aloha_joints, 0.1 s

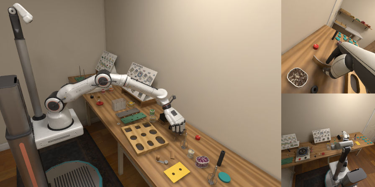R joints 28 55 57 -60 55 77, 750 -506 40, 18 -7 -98, -2 -100 6, 7, tips 22 46 177, 22 87 178, 9 62 105, -14 57 94, -31 56 84. Torso joints 530. Base. Camera -27 -1089 748, 53 74 -41, 82 -57 5
[0.496, 0.963, 1.001, -1.048, 0.955, 1.348, 0.05, 0.022, 0.046, 0.177, 0.022, 0.087, 0.178, 0.009, 0.062, 0.105, -0.014, 0.057, 0.094, -0.031, 0.056, 0.084, 0.530, 0.000, 0.000, 0.000]

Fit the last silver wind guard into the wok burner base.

[0.496, 0.963, 1.001, -1.049, 0.956, 1.348, 0.00, 0.022, 0.051, 0.177, 0.023, 0.081, 0.178, 0.008, 0.061, 0.105, -0.014, 0.058, 0.093, -0.030, 0.056, 0.084, 0.530, 0.000, 0.000, 0.000]
